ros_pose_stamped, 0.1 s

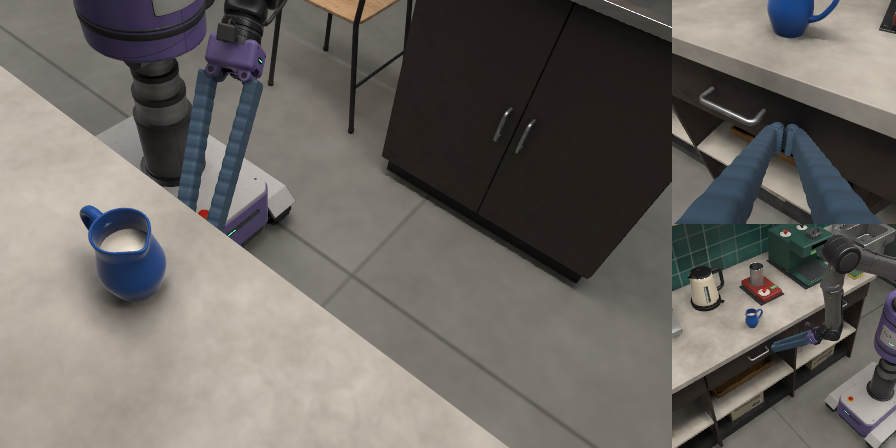R 630 -401 68, 33 -68 -65, -91 -40 -5, 0. Camera 1057 -695 729, -33 54 -77, 78 62 9
pose: {position: {x: 0.6300, y: -0.4012, z: 0.0684}, orientation: {x: 0.756, y: -0.506, z: 0.360, w: 0.208}}
gripper: {position: 0.0000}

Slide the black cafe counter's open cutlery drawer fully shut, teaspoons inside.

pose: {position: {x: 0.6298, y: -0.4047, z: 0.0683}, orientation: {x: 0.756, y: -0.506, z: 0.360, w: 0.208}}
